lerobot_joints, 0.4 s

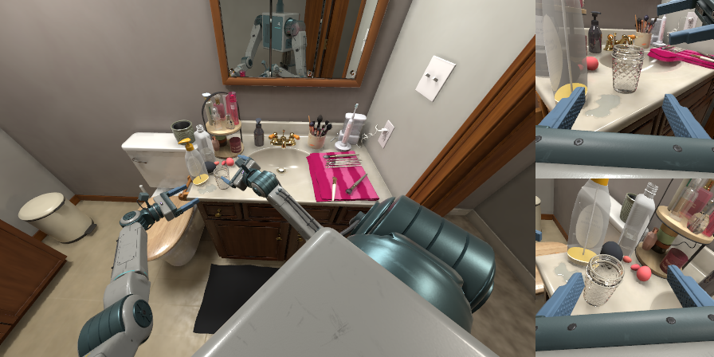R joints 3 21 117 9 -46 -14, 631 -334 152, 96 0 -29, 13 -89 43, 101. L joints 43 -15 34 79 -75 79, 705 -157 65, 3 -100 -5, -100 -3 0, 94. Torso joints 743. Camera 115 -57 657, 52 -48 -70, -67 -74 0
{"right_j1.pos": 2.6, "right_j2.pos": 20.6, "right_j3.pos": 117.5, "right_j4.pos": 9.0, "right_j5.pos": -46.2, "right_j6.pos": -13.8, "right_grip.pos": 92, "left_j1.pos": 43.4, "left_j2.pos": -15.1, "left_j3.pos": 33.9, "left_j4.pos": 78.9, "left_j5.pos": -75.0, "left_j6.pos": 78.9, "left_grip.pos": 85, "t1.pos": 743.4}

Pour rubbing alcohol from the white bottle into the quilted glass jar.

{"right_j1.pos": 6.3, "right_j2.pos": 15.6, "right_j3.pos": 115.7, "right_j4.pos": 9.8, "right_j5.pos": -60.0, "right_j6.pos": 5.7, "right_grip.pos": 92, "left_j1.pos": 43.3, "left_j2.pos": -15.2, "left_j3.pos": 34.0, "left_j4.pos": 78.9, "left_j5.pos": -75.0, "left_j6.pos": 78.9, "left_grip.pos": 85, "t1.pos": 743.4}
